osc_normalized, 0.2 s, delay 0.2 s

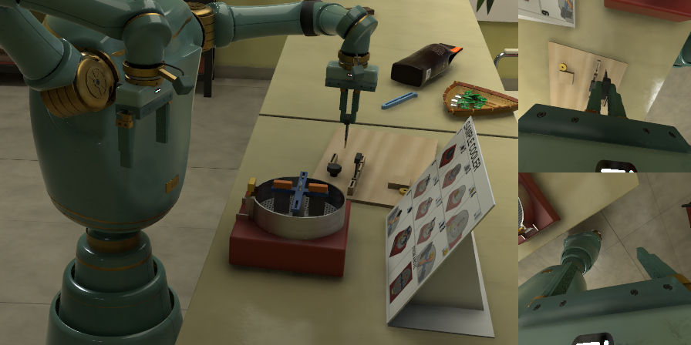R 280 -338 310, 0 0 -100, 0 -100 0, 110. L 468 249 204, 0 1 -100, -98 -18 0, 12. Base. Camera 958 -1521 897, -33 84 -42, 92 39 5

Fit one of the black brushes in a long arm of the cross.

[0.000, 0.000, 0.000, 0.000, 0.000, 0.000, -1.00, 0.004, -0.292, 0.061, -0.005, -0.001, 0.020, 1.00, 0.000, 0.000, 0.000]
